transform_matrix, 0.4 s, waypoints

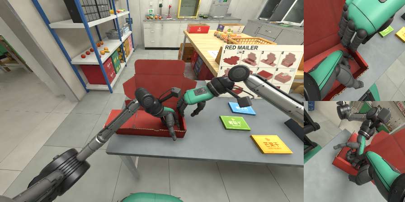R 466 -128 86, 0 5 -100, 1 100 5, 27, tips 15 25 125, 21 67 125, 4 67 125, -12 69 122, -27 71 109. L 410 -79 37, -54 -44 -72, -84 33 43, 56, tips 15 1 124, 15 -96 125, 6 -44 74, -10 -40 66, -21 -39 59. Base. Head 4 32. Camera 178 6 442, 71 6 -70, 7 -100 -1
right matrix: -1.000 0.011 -0.004 0.466 0.011 0.999 0.045 -0.128 0.004 0.045 -0.999 0.086; gripper: 0.027; thumb: 0.015 0.025 0.125; index: 0.021 0.067 0.125; middle: 0.004 0.067 0.125; ring: -0.012 0.069 0.122; little: -0.027 0.071 0.109
left matrix: -0.052 -0.843 -0.536 0.410 -0.838 0.329 -0.435 -0.079 0.543 0.427 -0.723 0.037; gripper: 0.056; thumb: 0.015 0.001 0.124; index: 0.015 -0.096 0.125; middle: 0.006 -0.044 0.074; ring: -0.010 -0.040 0.066; little: -0.021 -0.039 0.059
base: 0.000 0.000 0.000
head: 0.069 0.565

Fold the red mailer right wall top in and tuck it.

right matrix: -1.000 0.013 -0.011 0.468 0.012 1.000 0.029 -0.130 0.011 0.029 -1.000 0.075; gripper: 0.031; index: 0.021 0.070 0.126; middle: 0.004 0.070 0.127
left matrix: -0.032 -0.830 -0.557 0.409 -0.850 0.315 -0.421 -0.077 0.525 0.460 -0.716 0.027; gripper: 0.055; thumb: 0.015 0.000 0.124; index: 0.010 -0.095 0.125; middle: 0.006 -0.044 0.075; ring: -0.010 -0.040 0.065
head: 0.067 0.567
